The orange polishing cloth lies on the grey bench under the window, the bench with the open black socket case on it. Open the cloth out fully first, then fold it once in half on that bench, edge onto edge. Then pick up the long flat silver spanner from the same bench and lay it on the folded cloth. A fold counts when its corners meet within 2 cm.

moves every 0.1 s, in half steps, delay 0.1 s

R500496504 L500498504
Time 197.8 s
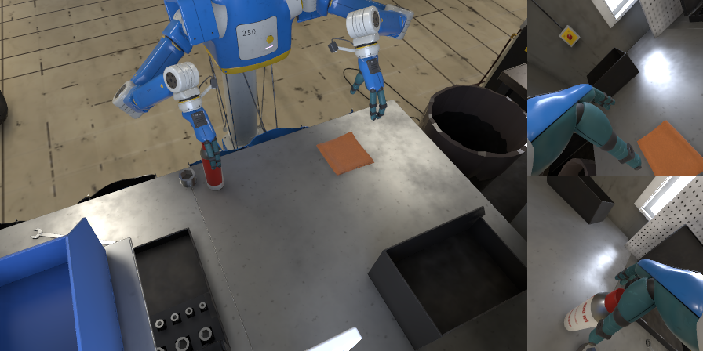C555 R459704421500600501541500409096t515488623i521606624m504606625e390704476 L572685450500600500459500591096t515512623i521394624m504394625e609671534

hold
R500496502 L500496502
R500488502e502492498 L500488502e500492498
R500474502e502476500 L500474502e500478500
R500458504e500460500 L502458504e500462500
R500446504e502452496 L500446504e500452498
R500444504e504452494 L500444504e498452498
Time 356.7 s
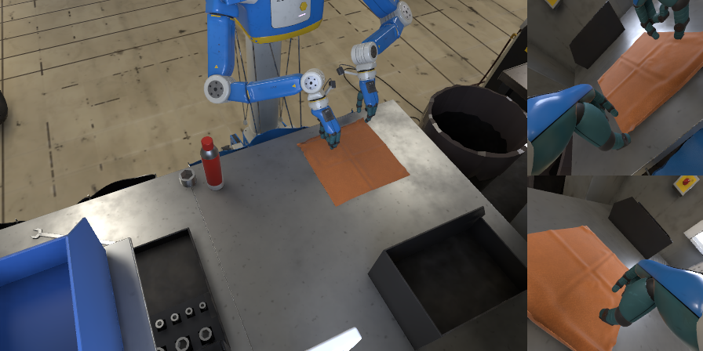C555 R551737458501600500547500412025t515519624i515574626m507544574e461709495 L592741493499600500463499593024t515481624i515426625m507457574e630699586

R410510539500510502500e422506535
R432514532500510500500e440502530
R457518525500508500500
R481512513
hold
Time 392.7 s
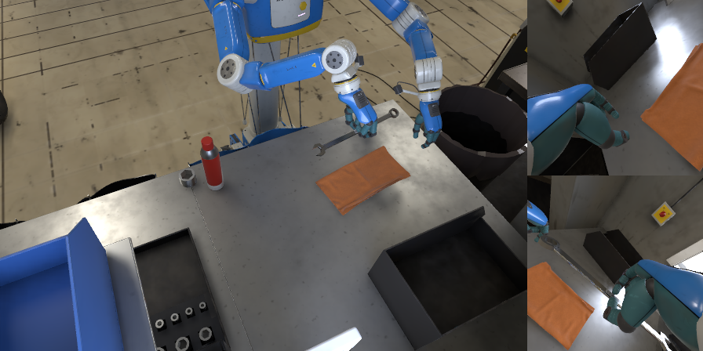C555 R563687420499600501558501418002t518534606i520557608m507545563e479673469 L626720445500600499470501595017t515476624i515431625m507457574e629681550

R547600521 L565466556
R547596519498502500500 L561468554500500502500
R547600519 L551474545
R545598519 L534480530
R539602518 L515488515
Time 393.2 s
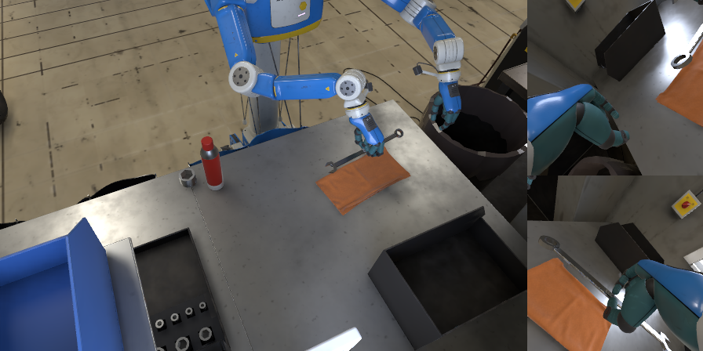C555 R576714425499600500557501418002t518534606i520557608m507545563e486683475 L641713457499600499470501595017t515476624i515431625m507457574e638677563

R533604514
R523608511
R514604507 L496496500
R504584506
R500560504
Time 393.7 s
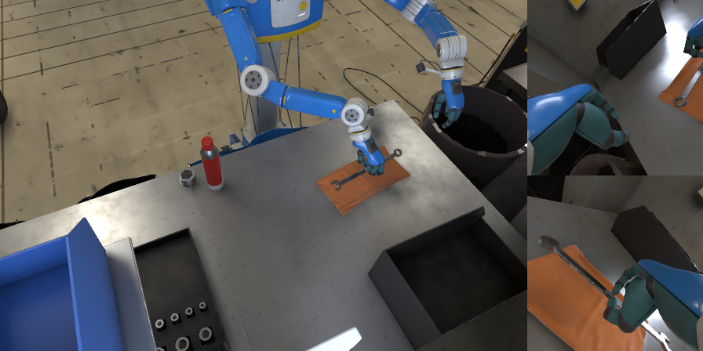C555 R584742427499600500557501418002t518534606i520557608m507545563e494691483 L643712458499600499470500595017t515476624i515431625m507457574e639676565

R496534500
R496524502
R496514500
R496510500
R498504500
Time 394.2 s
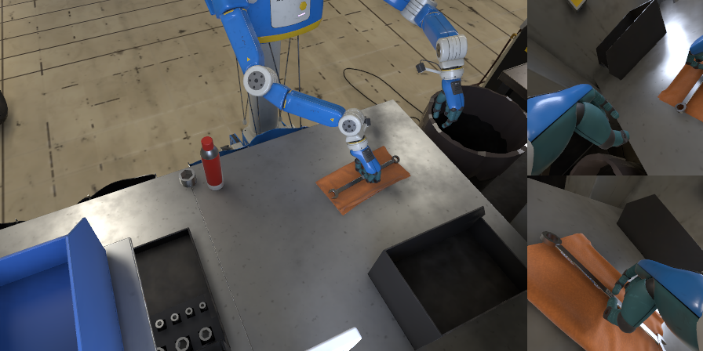C555 R584751427499600500557500418002t518534606i520557608m507545563e496694486 L643712458499600499470500595017t515476624i515431625m507457574e639676565

R496504502
hold
Rt501507497i500493495
Rt500509495i500494498
hold
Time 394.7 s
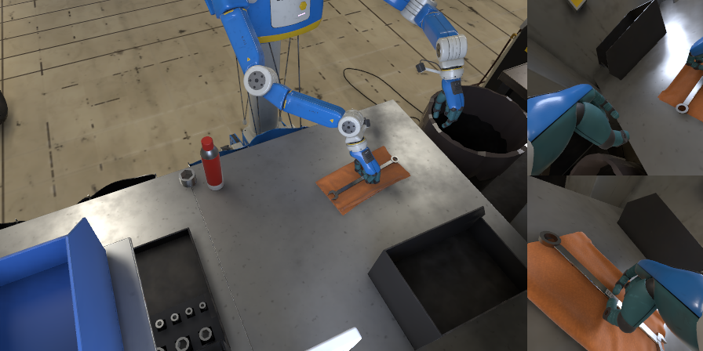C555 R584752427499600500557500418003t518533608i519557607m507545563e496694487 L643712458499600499470500595017t515476624i515431625m507457574e639676565

hold
hold
L496496500
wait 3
Rt500504498i500496499
Rt500499500i500499500
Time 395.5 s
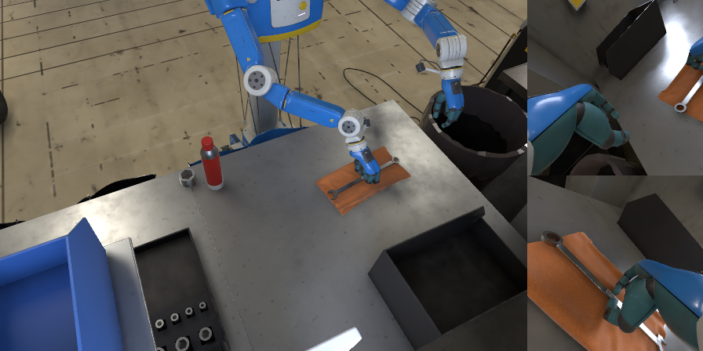C555 R584752427499600500557500418003t518533607i519557607m507545563e496694486 L642712458499600499470500595017t515476624i515431625m507457574e638676565

R498496500t500498500i500502500
Rt500496500i500505500
R498494500500500498500t499491499i499513500m500499503
Rt499490501m500499506e500494494 L496496500
R496492502t499495500i498508500m500500507
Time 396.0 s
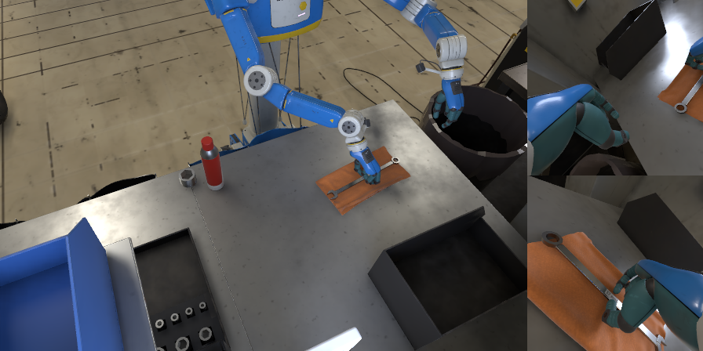C555 R584752427500600500557500418010t518528607i519562608m507544563e496694486 L643712458499600499470500595017t515476624i515431625m507457574e638676565

R496484502t500499499i499503500m500500506
R496474502m500500506
R498462502
R498440502
R496418504
